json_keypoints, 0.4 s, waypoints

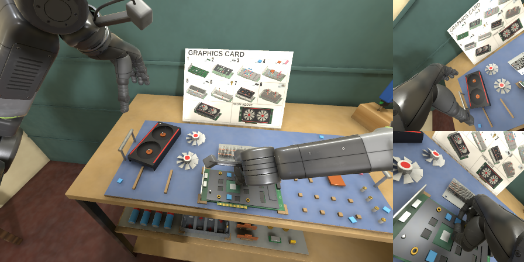R 486 -60 21, 0 0 -100, 100 0 0, 3, tips 18 34 106, 19 59 108, 7 44 63, -10 42 56, -22 41 51. L 488 209 302, 0 0 -100, -100 0 0, 96, tips 15 12 123, 21 -106 124, 4 -106 125, -13 -107 122, -28 -104 102. Base. Camera 147 14 515, 73 12 -68, 14 -99 -2
{"right": {"points": [486.1, -59.7, 140.8, 474.5, -59.6, 20.8, 497.3, -59.6, 20.7], "thumb": [18.1, 33.8, 105.9], "index": [18.7, 58.7, 107.6], "middle": [6.8, 44.4, 63.1], "ring": [-10.5, 42.3, 56.4], "little": [-21.9, 41.1, 51.2]}, "left": {"points": [488.6, 209.3, 422.5, 430.4, 209.2, 302.6, 546.4, 209.2, 302.4], "thumb": [15.0, 12.0, 123.1], "index": [21.1, -105.6, 124.2], "middle": [4.0, -106.2, 125.3], "ring": [-12.6, -106.9, 121.5], "little": [-28.2, -104.4, 102.2]}, "base": [0.0, 0.0, 0.000]}

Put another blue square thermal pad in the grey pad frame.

{"right": {"points": [487.4, -60.4, 136.0, 477.1, -60.3, 16.0, 497.1, -60.3, 16.0], "thumb": [18.2, 38.6, 103.7], "index": [19.4, 54.0, 105.1], "middle": [6.8, 44.5, 63.2], "ring": [-10.7, 42.5, 56.2], "little": [-21.4, 41.1, 51.1]}, "left": {"points": [488.4, 209.2, 422.5, 430.2, 209.2, 302.6, 546.2, 209.2, 302.4]}}
